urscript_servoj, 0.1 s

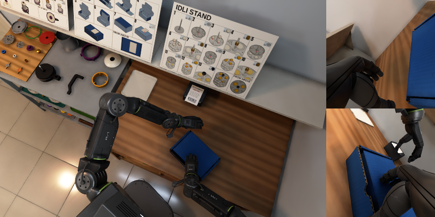R joints 99 31 -125 128 25 -51 84, 432 -19 880, 15 0 -99, 73 67 11, 81, tips 12 -11 103, 17 83 105, 4 89 106, -11 90 102, -23 87 86. L joints 114 31 -146 100 146 14 -45, 595 98 920, 36 -13 -92, -56 76 -33, 51, tips 12 -9 105, 18 -72 106, 3 -72 105, -11 -72 102, -23 -74 91. Torso joints 704. Base. Camera 223 -40 2122, 25 26 -93, 71 -71 0
servoj([1.7227, 0.5418, -2.1775, 2.2258, 0.4289, -0.8887, 1.4609]) # right
rq_move(0) # right
set_thumb([0.012, -0.011, 0.103]) # right
set_index([0.017, 0.083, 0.105]) # right
set_middle([0.004, 0.089, 0.106]) # right
set_ring([-0.011, 0.090, 0.102]) # right
set_little([-0.023, 0.087, 0.086]) # right
servoj([1.9893, 0.5364, -2.5548, 1.7535, 2.5466, 0.2457, -0.7934]) # left
rq_move(94) # left
set_thumb([0.012, -0.009, 0.105]) # left
set_index([0.018, -0.072, 0.106]) # left
set_middle([0.003, -0.072, 0.105]) # left
set_ring([-0.011, -0.072, 0.102]) # left
set_little([-0.023, -0.074, 0.091]) # left
set_torso([0.704])
set_base([0.000, 0.000, 0.0000])

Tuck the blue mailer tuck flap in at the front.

servoj([1.7229, 0.5400, -2.1791, 2.2237, 0.4327, -0.8878, 1.4591]) # right
set_index([0.018, 0.077, 0.107]) # right
set_middle([0.003, 0.087, 0.105]) # right
set_little([-0.023, 0.088, 0.086]) # right
servoj([1.9703, 0.5966, -2.5732, 1.8485, 2.6911, 0.5032, -0.9037]) # left
rq_move(104) # left
set_thumb([0.012, -0.014, 0.105]) # left
set_index([0.018, -0.070, 0.106]) # left
set_middle([0.003, -0.071, 0.105]) # left
set_ring([-0.010, -0.069, 0.102]) # left
set_little([-0.023, -0.072, 0.092]) # left
set_base([0.000, 0.000, -0.0004])
